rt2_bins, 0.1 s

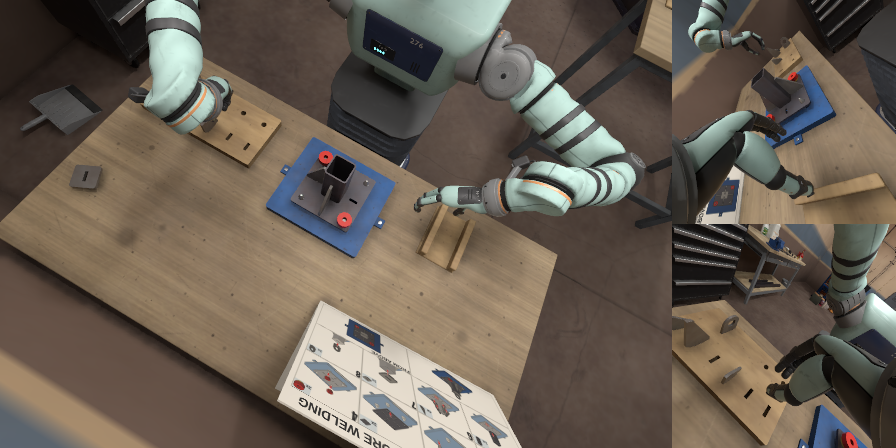R 505 -245 142, -1 -19 -98, -99 -13 3, 18, tips 13 24 104, 17 55 106, 4 55 105. L 436 252 118, 0 0 -100, -34 94 0, 70, tips 13 2 105, 18 -81 106, 3 -81 105. Base. Camera 771 111 690, -32 -5 -95, -49 87 12

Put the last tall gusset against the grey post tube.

0 128 123 128 128 129 140 198 128 128 128 128 128 128 128 128 128 128 128 128 128 128 128 33 128 128 128 128 128 128 128 128 128 128 128 128
